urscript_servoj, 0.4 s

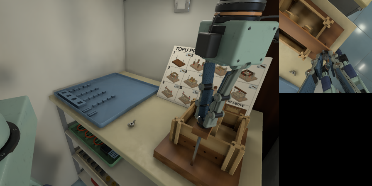R joints -32 27 -55 115 28 52 158, 442 -95 203, 0 0 -100, -27 -96 0, 17. Torso joints 405. Base. Camera 189 -236 382, 45 77 -46, 87 -50 2
servoj([-0.5542, 0.4640, -0.9528, 2.0045, 0.4840, 0.9143, 2.7585])
rq_move(223)
set_torso([0.405])
set_base([0.000, 0.000, 0.0000])

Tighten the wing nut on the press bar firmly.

rq_move(160)
